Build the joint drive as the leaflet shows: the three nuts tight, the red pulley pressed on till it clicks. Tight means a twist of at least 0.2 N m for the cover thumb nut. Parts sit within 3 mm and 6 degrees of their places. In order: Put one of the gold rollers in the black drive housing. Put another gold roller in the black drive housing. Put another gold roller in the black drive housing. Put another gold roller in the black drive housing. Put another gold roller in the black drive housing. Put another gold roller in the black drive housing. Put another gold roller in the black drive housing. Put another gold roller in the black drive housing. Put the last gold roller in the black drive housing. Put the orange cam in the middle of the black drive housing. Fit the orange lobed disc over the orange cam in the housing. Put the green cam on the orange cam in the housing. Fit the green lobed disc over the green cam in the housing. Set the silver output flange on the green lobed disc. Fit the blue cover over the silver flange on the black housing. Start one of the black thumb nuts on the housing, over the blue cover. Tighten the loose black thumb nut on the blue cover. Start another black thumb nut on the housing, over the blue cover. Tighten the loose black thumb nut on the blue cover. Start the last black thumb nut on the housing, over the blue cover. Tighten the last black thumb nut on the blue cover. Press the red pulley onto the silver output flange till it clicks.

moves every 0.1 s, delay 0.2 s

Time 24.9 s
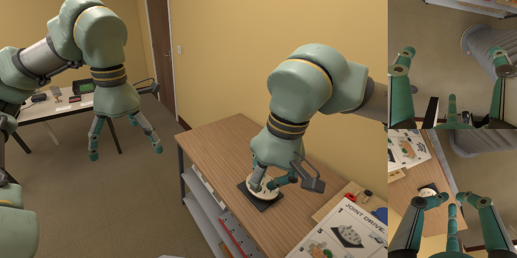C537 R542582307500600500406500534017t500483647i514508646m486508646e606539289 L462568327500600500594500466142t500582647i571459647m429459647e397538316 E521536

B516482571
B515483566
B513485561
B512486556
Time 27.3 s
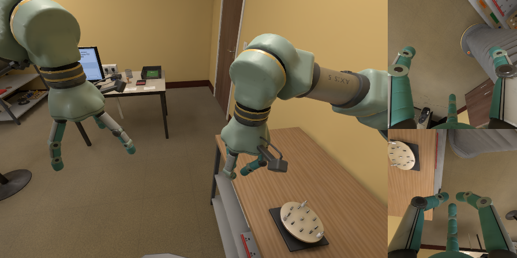C540 R517581315500600500400500506017t500483647i514508646m486508646e586538312 L436567311500600500600500494142t500582647i571459647m429459647e377536286 E504538

E345523
E355522
E374519
E402515
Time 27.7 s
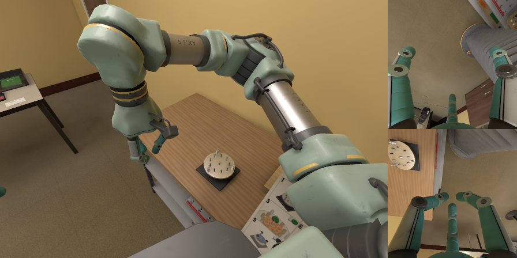C545 R461578306500600500417500445017t500483647i514508646m486508646e517536346 L398565254500600500583500555142t500582647i571459647m429459647e367534198 E467544

E436510
hold
hold
hold
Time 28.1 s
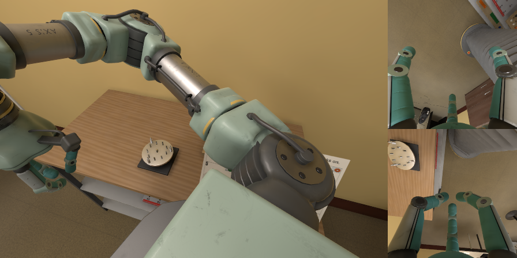C549 R433577284500600500446500416017t500483647i514508646m486508646e469535342 L397563211500600500554500584142t500582647i571459647m429459647e390533147 E443548

hold
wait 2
R503499502500499500500
R505500508500494500500
R508501517500487500500
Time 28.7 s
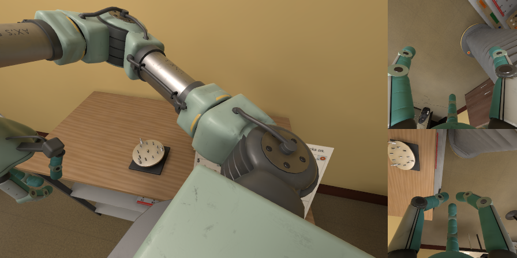C549 R432577282500600500448500415017t500483647i514508646m486508646e466535341 L397563208500600500552500585142t500582647i571459647m429459647e393533144 E442548

R512503528500479500500
R517504538500472500500
R522506549500468500500
R526507557500467500500
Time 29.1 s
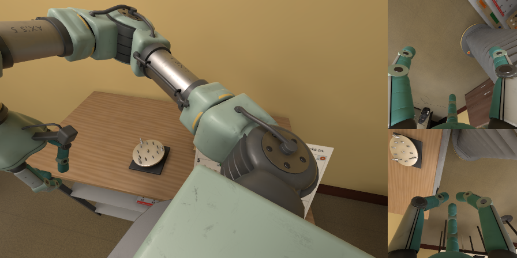C549 R435578289500600500465500406017t500483647i514508646m486508646e474534348 L397563208500600500552500585142t500582647i571459647m429459647e393533144 E442548

R530510563500467500500
R533511564500466500500
R535513565501466500500
R536513564501466500500
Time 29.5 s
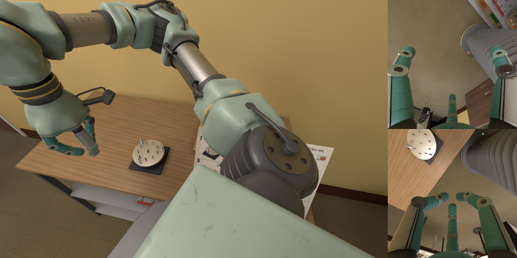C549 R443582310500600500507500400017t500483647i514508646m486508646e496535360 L397563208500600500552500585142t500582647i571459647m429459647e393533144 E442548

R538515562501467500500
R539516560500467500500
R542518558501467500500
R544519556501466500500
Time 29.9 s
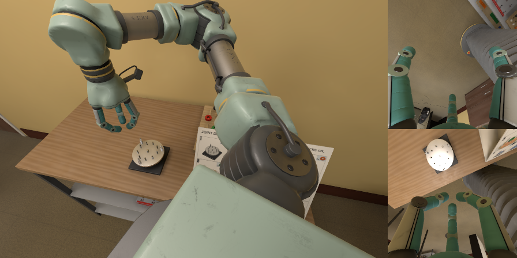C549 R456587334499600500548500412017t500483647i514508646m486508646e522538367 L397563208500600500552500585142t500582647i571459647m429459647e393533144 E442548

R547521553501466500500
R550523549501466500500
R553525545501466500500
R555527540501466500500
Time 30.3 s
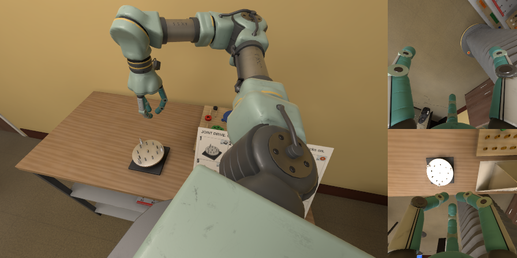C549 R472595355500600499580500440017t500483647i514508646m486508646e545543366 L397563208500600500552500585142t500582647i571459647m429459647e392533144 E442548

R558529534501466499500
R560531528501466499500
R559531521501467500500
R555529514500467500500
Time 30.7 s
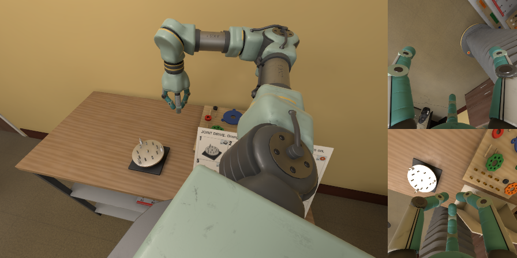C549 R492606370500600500598500479017t500483647i514508646m486508646e565551360 L397563208500600500552500585142t500582647i571459647m429459647e392533144 E442548

R547525507500468500500
R539521502501470500500
R529515500501476500500e520508485
R521510499501482500500e514507489
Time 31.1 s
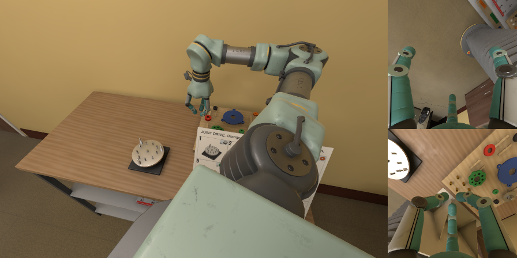C549 R512617376500600499598501520017t500483647i514508646m486508646e580557352 L397563208500600500552500585142t500582647i571459647m429459647e392533144 E442548

R511505499500490500500e506505495
hold
hold
hold
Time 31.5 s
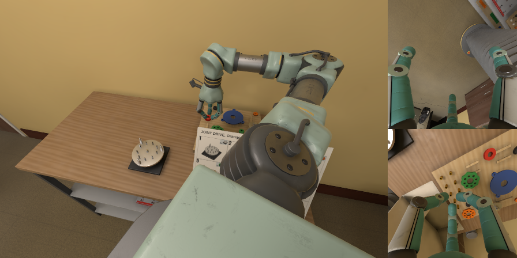C549 R519621376499600500592501540017t500483647i514508646m486508646e584559349 L397563208500600500552500585142t500582647i571459647m429459647e392533144 E442548

hold
hold
R500498497
R499498497
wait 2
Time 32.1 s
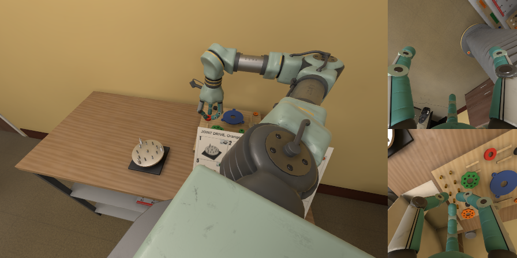C549 R519621376500600500592501540017t500483647i514508646m486508646e584559349 L397563208500600500552500585142t500582647i571459647m429459647e392533144 E442548

hold
R507500495500498500500
R515502491500495500500
R524505487501492500500
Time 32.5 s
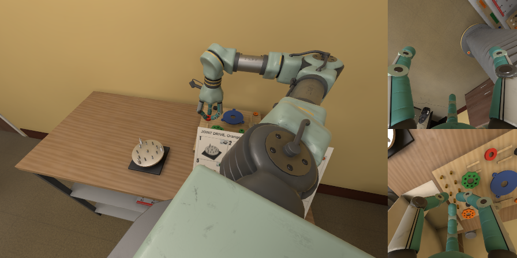C549 R519621375500600500591500540017t500483647i514508646m486508646e584559349 L397563208500600500552500585142t500582647i571459647m429459647e392533144 E442548

R531507483501490500500
R540512479500489500500e531508468
R546517476500488500500e534509461
R549525475500488500500e532509458
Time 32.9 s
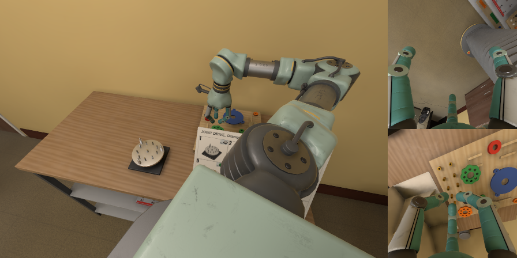C549 R530624370500600500586500551017t500483647i514508646m486508646e594561340 L397563208500600500552500585142t500582647i571459647m429459647e392533144 E442548

R548531475500488499500e530505458
R542536478500489500500e523506463
R534538482500489500500e516508471
R523538488500489500500e509509482
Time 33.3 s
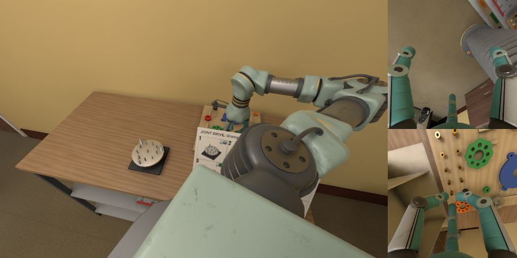C549 R547635362500600500577500563017t500483647i514508646m486508646e605564324 L396563208500600500552500585142t500582647i571459647m429459647e392533144 E442548

R514534492500489500500e502509493
R507526496500492500500e499508499
R504519498500494500500
R502510498
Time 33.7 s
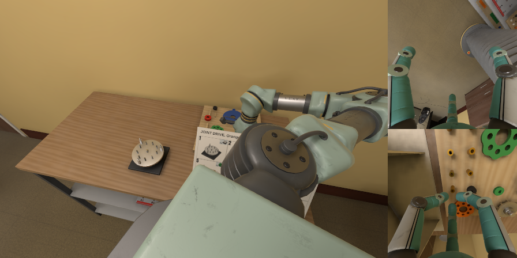C549 R553649358500600500568500573017t500483647i514508646m486508646e607567320 L396563208500600500552500585142t500582647i571459647m429459647e392533144 E442548

R501503498
hold
hold
R500505500
R499512501
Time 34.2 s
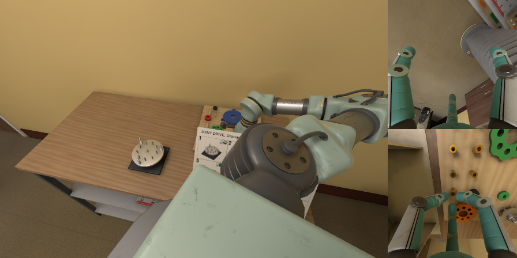C549 R554651358500600500566500575017t500483647i514508646m486508646e607568320 L396563208500600500552500585142t500582647i571459647m429459647e392533144 E442548

R500516501
R500515500
R501511499
R500507499501500500500
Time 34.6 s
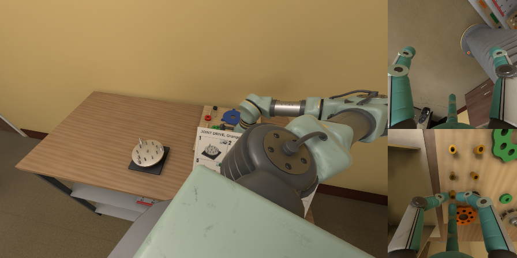C549 R553656359500600500566500575017t500483647i514508646m486508646e606570321 L396563208500600500552500585142t500582647i571459647m429459647e392533144 E442548

hold
hold
hold
Rt500505500i497498500m503498500
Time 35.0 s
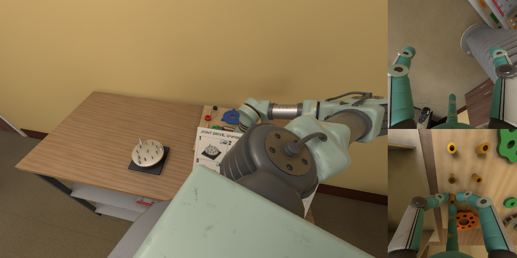C549 R553659359500600500566500575017t500483647i514508646m486508646e606570322 L396563208500600500552500585142t500582647i571459647m429459647e392533144 E442548

Ri496498500m504498500
Rt500506500i496497500m504497500
Rt500506500i496497500m504497500
Rt500501500i499499500m501499500
Rt500504497i495497497m506497497
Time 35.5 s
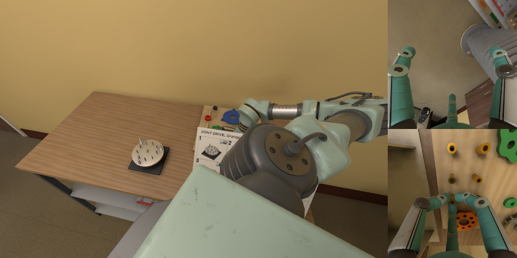C549 R553659359500600500566500575009t500488647i511507647m489507647e606570322 L396563208500600500552500585142t500582647i571459647m429459647e392533144 E442548

Rt500508495i490494494m510494494
Rt500511494i487493492m513493492
R501498499t500510495
R500492499m511494493e501500498
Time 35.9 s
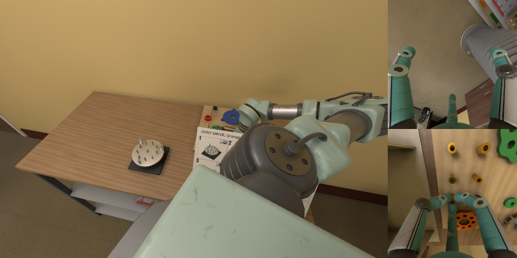C549 R553659359500600500566500575007t500489647i510506647m490506647e606570322 L396563208500600500552500585142t500582647i571459647m429459647e392533144 E442548

R500485499e502496498
R498474500500498500500e503489499
R495466501500496500500e501485503
R484459506500495500500e495484513
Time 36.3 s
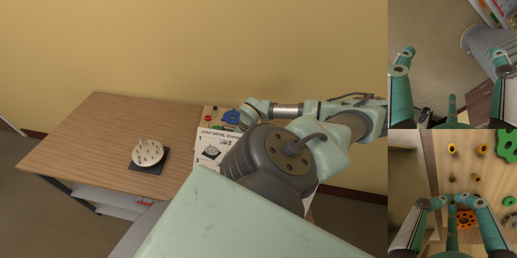C549 R553656359500600500566500575006t500490646i510506646m490506646e606569321 L396563208500600500552500585142t500582647i571459647m429459647e392533144 E442548

R470458511500494500500e487485526
R453467517500494500500e473490543
R441479520500494500500e461493554
R433490521500494500500e450492560
